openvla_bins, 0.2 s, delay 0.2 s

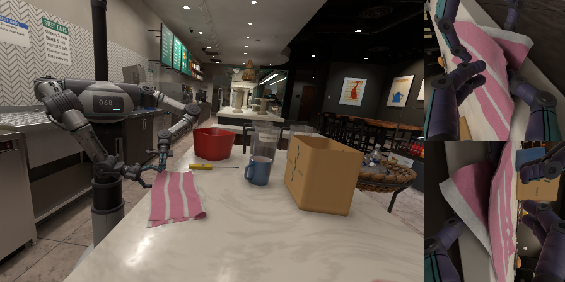R -197 133 693, 94 28 20, 31 -93 -18, 49, tips 0 -30 96, 8 30 97, -8 30 97. L -187 108 735, 12 69 -71, -16 72 67, 14, tips 0 13 96, 8 -13 96, -8 -12 97. Camera 1176, 8 -97 -22

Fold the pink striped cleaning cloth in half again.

128 128 128 128 128 128 152 128 128 128 128 128 128 128 128 128 128 129 129 128 128 128 1 128 126 128 128 130 128 128 130 128
